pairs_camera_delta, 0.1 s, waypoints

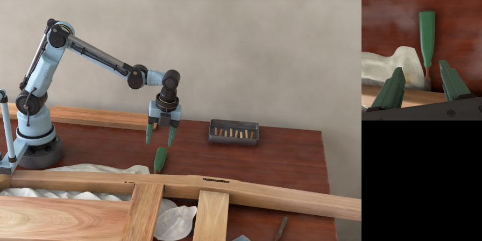R -67 60 1866, -19 83 52, 98 14 13, 57. Camera 1947, 2 -85 -53

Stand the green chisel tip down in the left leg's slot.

position x=+12 y=+2 z=+23 rotation rx=-0.3 ry=+5.1 rz=+4.0
